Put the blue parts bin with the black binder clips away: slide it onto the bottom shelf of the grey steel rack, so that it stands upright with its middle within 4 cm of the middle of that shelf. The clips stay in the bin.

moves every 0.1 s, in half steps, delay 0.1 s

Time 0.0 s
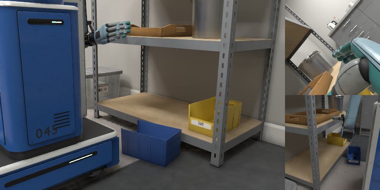C514 R481501604598491520517471406114t518487647i525624648m505625649r485625645l467623622e419415590

hold
R499504494499500504500t500503501i500496501m500496500r500496500l500497501
R499508482496502513500t500507501i500493501m500493500r500493500l500495503
R496516470492502522500t500510501i500491500m500490500r500490500l500493504
R496520458490502531500t500510500i500491500m500490500r500490500
R496528448487502539500t500510500i500491500m500490500r500490500l501494503
R495530442488504545500t500510500i500490500m500490500r500490500l500494502
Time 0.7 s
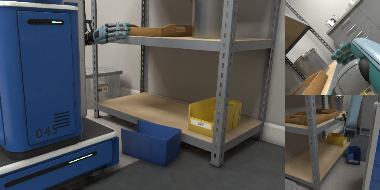C514 R480504600598501520519470407097t518498648i525613649m505614649r485614645l467615627e418412589

R496534438487504547500t500511500i500489500m500489500r500490500l500493503
R498534437487502549500t500511500i500489500m500489500r500489500l500492502
R504534438485500550500t500499500i500501500m500499500r500495500l500492501
R509536441486498552500t500506500i500497500m500498500r500495500l500492500
R516536444488496551500t500499500m500498500r500499500l500500499
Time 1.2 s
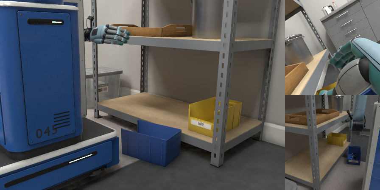C514 R480512588593532518528469409069t518512648i525599650m505599649r485598645l467603630e417400586

R522538447487492549500t500503500m500495500r500497500l500499500
R529540450489488549500i500499500m500499500l500498500
R534540455489484549500t501513499i500494500m500498500
R539540460491482547500t500500499i500498500
R543540461493478546500t500500499m500499500
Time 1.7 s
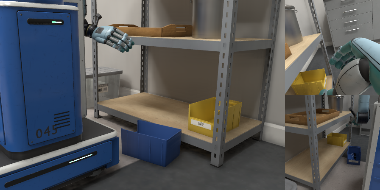C514 R484522577576563519544473414061t518517648i525595649m505597649r485595645l467598630e424389581

R546542463494474544500t499497500m500499500
R546540465494472542500
R544542465496468540500
R540542464495466536500
R537544462496462533500
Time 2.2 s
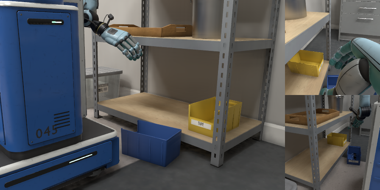C514 R492531571550583526565485425060t518517648i525594649m505595649r485595645l467598630e441382575

R535544459496460529500
R532546455495458527500
R529546451494456522500
R525548452495452517500
R523552453496450513500
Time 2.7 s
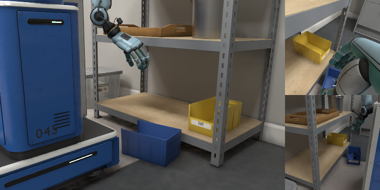C514 R498541563523591533584498446060t518517648i525594649m505595649r485595645l467598630e461382566

R520554455500450508500e610558450
R516554458503450504500
R512554459504450499500
R510556459506450497500
R508556460507450495500
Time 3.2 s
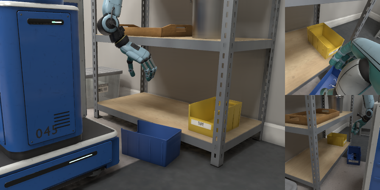C514 R501551554506593536598503478060t518517648i525594649m505595649r485595645l467598630e482393556

R504558456506450491500
R504558456508450488500
R501558455507452484500
R501558455507454482500
R500558457506454480500
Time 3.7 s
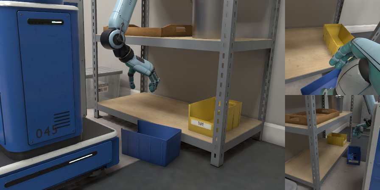C514 R502563546497592539599497513060t518517648i525594649m505595649r485595645l467598630e503411539

R500558457504454479500
R500558459504454477500
R501558461501456475500
R499560462501458473500
R499560464499458472500
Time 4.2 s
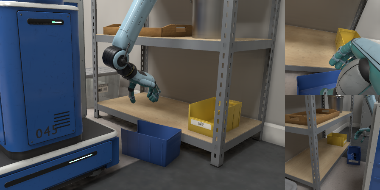C514 R502574538498592540589484543060t518517648i525594649m505595649r485595645l467598630e517429516

R499560464496458470500
R501560465494458471500
R501560465492460471500
R504558467492462471500
R502556469493464473500
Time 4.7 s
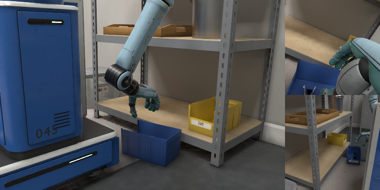C514 R502586531504593537568470567060t518517648i525594649m505595649r485595645l467598630e523443496

R503552473491466475500
R503546475491470477500
R502540479492474481500
R503534483493478485500
R502524487494484489500
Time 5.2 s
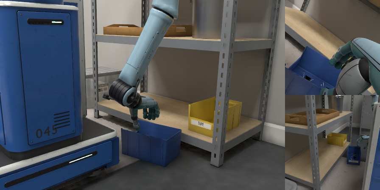C514 R503596525512593534545464582060t518517648i525594649m505595649r485595645l467598630e524453483

R501514494
hold
hold
hold
R502520502t500502500i500498500m500498500r500498500l500497500
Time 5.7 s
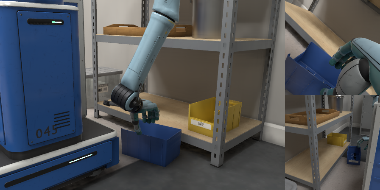C514 R503600524515593533537464586060t518517648i525594649m505595649r485595645l467598630e524455481

R503542504500498500500t500505500i500495500m500495500r500495500l500494500
R503564506i500495500m500495500r500495500l500494500e497560505
R503572507t500504500i500494500m500495500r500495500l500494500
R505568507500498500500t500504500i500494500m500495500r500495500l500494500
R503562507i500494500m500495500r500495500l500494500
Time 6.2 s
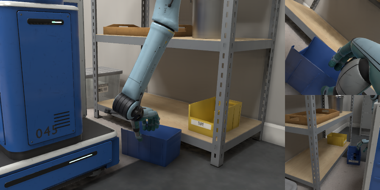C514 R504609525514593533537464586048t518522648i525588649m505588649r485589645l467590630e523462481

R503550506t500504500i500494500m500495500r500495500l500495500
R501540504t500504500i500494500m500495500r500495500l500495500
R502524502t500504500i500494500m500495500r500495500l500495500
Rt500504500i500494500m500495500r500495500l500495500
Rt500504500i500494500m500495500r500495500l500495500
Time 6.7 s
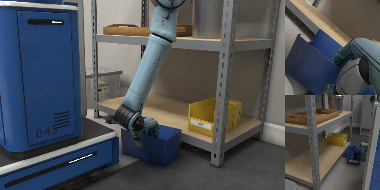C514 R504618526514593533536464586033t518528648i525578650m505580649r485581645l467581630e521471482

Rt500504500i500494500m500495500r500495500l500495500
Rt500505500i500494500m500495500r500495500l500495500
Rt500505500i500493500m500495500r500495500l500495500
Rt500505500i500493500m500495500r500495500l500495500
Rt500505500i500493499m500495500r500495500l500495500
